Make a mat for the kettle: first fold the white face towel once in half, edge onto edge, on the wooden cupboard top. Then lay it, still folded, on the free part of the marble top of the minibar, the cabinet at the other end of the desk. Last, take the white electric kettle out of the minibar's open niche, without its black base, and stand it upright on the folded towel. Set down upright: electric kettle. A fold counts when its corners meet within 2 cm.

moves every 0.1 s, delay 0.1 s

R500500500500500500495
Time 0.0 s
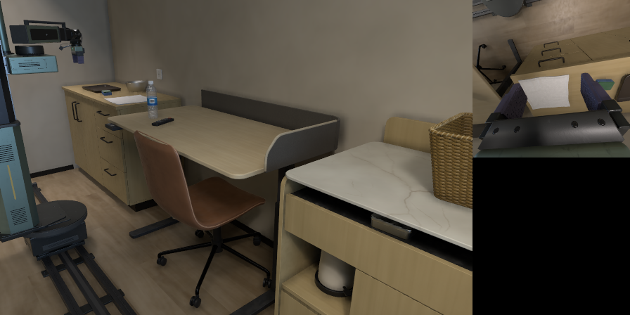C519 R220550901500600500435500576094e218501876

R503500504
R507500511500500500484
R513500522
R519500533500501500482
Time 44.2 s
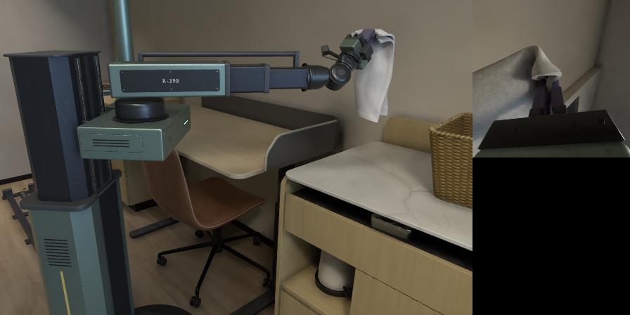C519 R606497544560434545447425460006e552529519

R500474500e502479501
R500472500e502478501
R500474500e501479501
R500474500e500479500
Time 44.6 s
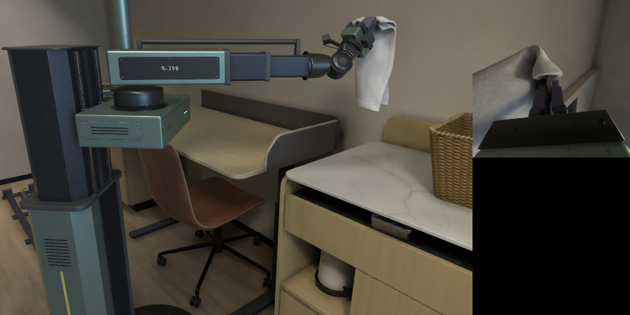C519 R606487544559432545446426459006e553520519

R500476500e500479500
R500481500e498479499
R500489500e498487499
hold
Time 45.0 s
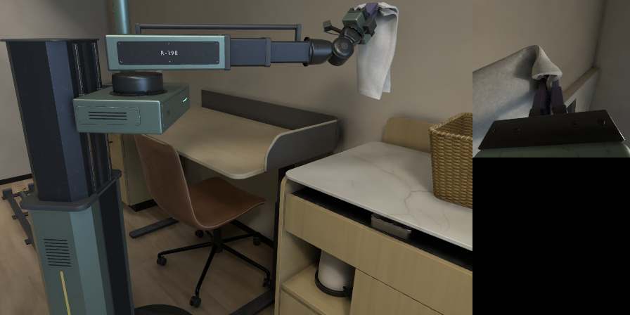C519 R606478544559433545447426460006e552510519

hold
hold
R505504504498500502500
R513510509495499506500
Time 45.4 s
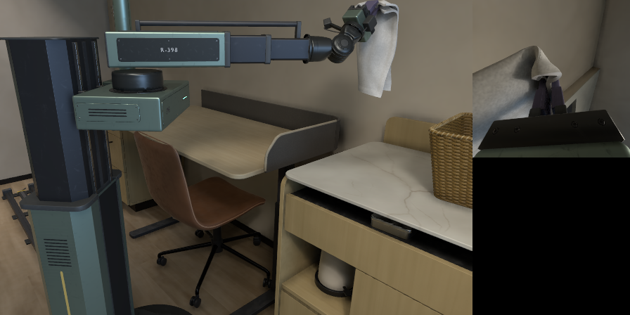C519 R606477544560434545447425460006e552510519

R523519515491498511500
R530526520488498514500
R533532523487497517500
R533536524485497518500
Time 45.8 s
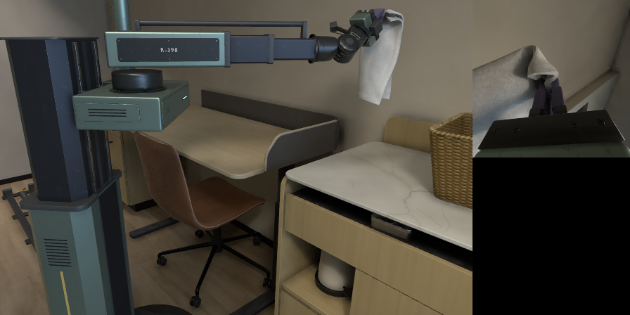C519 R615485550567449554460414468006e558510521

R529539522484499518500
R526541521484500519500
R524542520484500520500
R523543519484500520500
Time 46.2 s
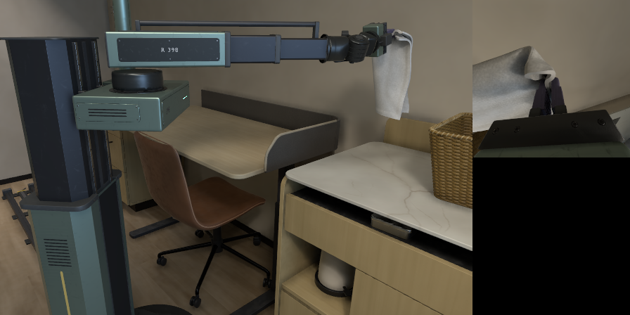C519 R630503562575486564489401491006e569510527

R518543515484500519500
R513543511484500519500
R509542508484500519500
R507540506484500518500
